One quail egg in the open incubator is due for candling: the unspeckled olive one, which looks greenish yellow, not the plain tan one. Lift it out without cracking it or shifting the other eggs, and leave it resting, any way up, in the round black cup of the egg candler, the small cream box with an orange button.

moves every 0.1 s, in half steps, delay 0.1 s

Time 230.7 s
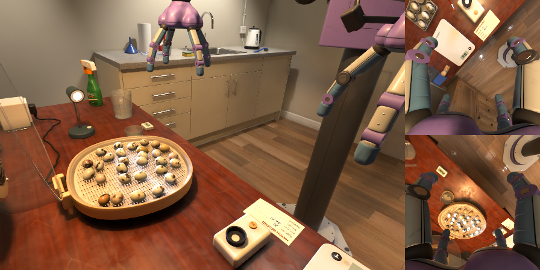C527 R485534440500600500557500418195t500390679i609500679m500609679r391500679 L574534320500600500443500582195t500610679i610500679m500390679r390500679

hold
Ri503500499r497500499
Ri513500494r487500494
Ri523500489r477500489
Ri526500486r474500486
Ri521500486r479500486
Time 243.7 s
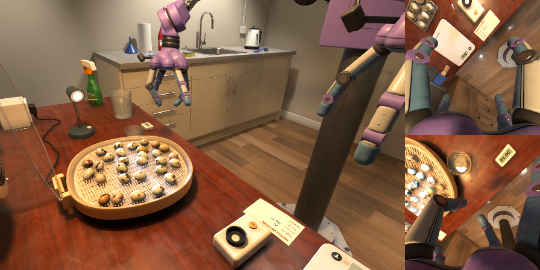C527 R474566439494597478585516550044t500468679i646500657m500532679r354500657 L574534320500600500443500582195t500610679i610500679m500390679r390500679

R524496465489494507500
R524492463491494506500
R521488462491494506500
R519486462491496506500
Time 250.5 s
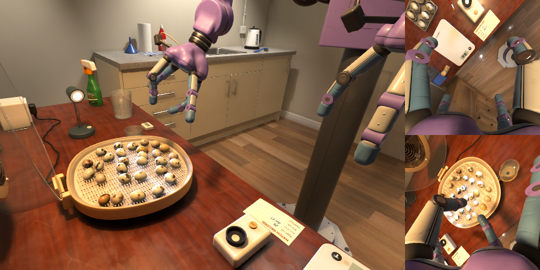C527 R476554399450583475572555541044t500468679i646500657m500532679r354500657 L574534320500600500443500582195t500610679i610500679m500390679r390500679

R500494502502504501500
R502486510498500499500
R504478516495498497500
R504476517495498495500
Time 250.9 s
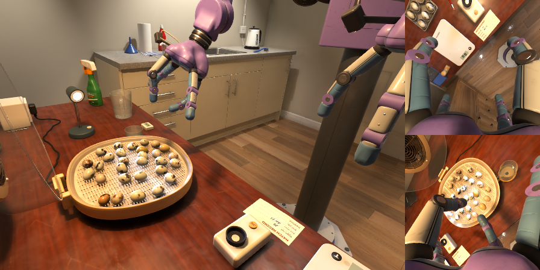C527 R476553401451583475573555541044t500468679i646500657m500532679r354500657 L574534320500600500443500582195t500610679i610500679m500390679r390500679

R505472519495498495500
R505470521495498497500
R504470524495500497500
R503470522495500497500
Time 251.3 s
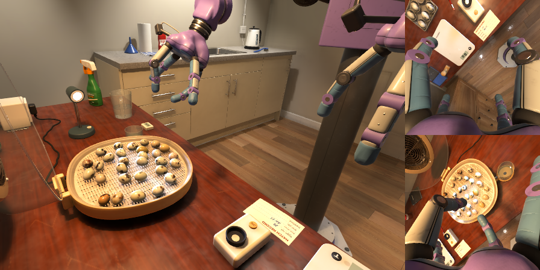C527 R477547404453583471573555540044t500468679i646500657m500532679r354500657 L574534320500600500443500582195t500610679i610500679m500390679r390500679

R503472522493498498500
R505474521493498498500
R503478520493498498500
R502482518494498500500
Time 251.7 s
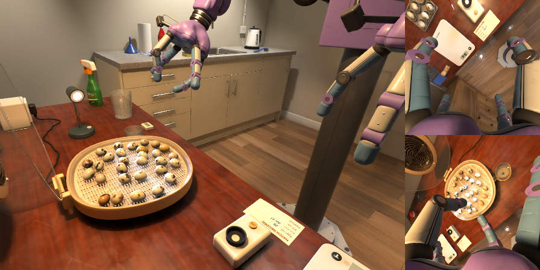C527 R478540409455583467574555538044t500468679i646500657m500532679r354500657 L574534320500600500443500582195t500610679i610500679m500390679r390500679

R502488518492498500500
R502496516492498502500
R499506513492498502500
R499518511493498504500
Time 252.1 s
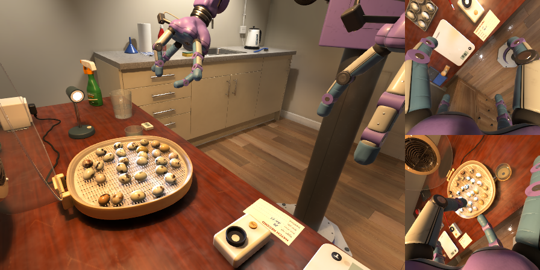C527 R479538413456581462573557536044t500468679i646500657m500532679r354500657 L574534320500600500443500582195t500610679i610500679m500390679r390500679

R496532509491498506500
R494542508492498508500
R496548507492496508500
R499550504490496509500
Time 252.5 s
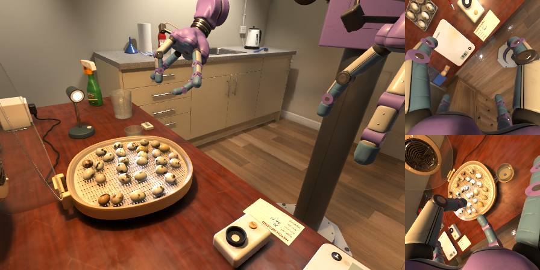C527 R478545414453577456570562534044t500468679i646500657m500532679r354500657 L574534320500600500443500582195t500610679i610500679m500390679r390500679

R501550506490498511500
R502550508490498511500
R504548507492500510500
R506546509493500512500
